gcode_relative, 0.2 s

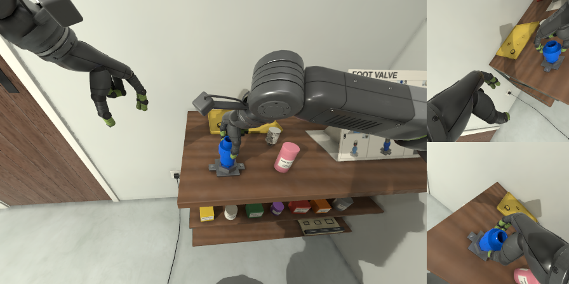R 529 -106 932, 0 0 -100, 100 8 0, 49, tips 15 14 124, 24 79 125, 6 78 125, -10 43 56, -22 42 51. L 551 140 1033, 0 0 -100, -87 50 0, 70, tips 15 -5 125, 24 -89 126, 6 -90 125, -10 -40 66, -21 -39 59. Base. Head -8 22. Camera 233 -12 1189, 77 -12 -62, -13 -99 4

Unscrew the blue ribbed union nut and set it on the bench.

T1 G91 G1 X0.1 Y1.3 Z-1.0 A0.1 B0.0 C0.8 S34.1
T2 G91 G1 X0.0 Y0.0 Z0.0 A0.0 B0.0 C0.0 S70.0
